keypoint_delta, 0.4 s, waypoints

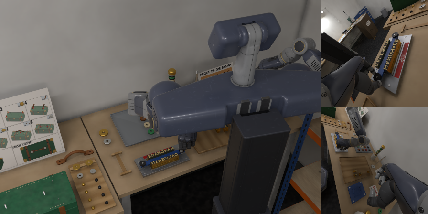R 444 1042 1340, 0 100 0, -90 0 43, 20, tips 17 22 106, 17 71 107, 6 44 75, -10 40 66, -22 39 60. L 104 1305 1203, -2 100 -7, 25 7 97, 10, tips 19 -30 124, 15 -64 126, 7 -45 63, -10 -43 56, -22 -41 51. Base. Camera 2147, 0 66 75, 100 0 0

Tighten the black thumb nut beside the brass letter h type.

R499500500505500498497500502t500501500m500500500r500500501l500500500 L500500500498500491502501509t495463482i508542477m500500500r500500500l500500500 B500500500
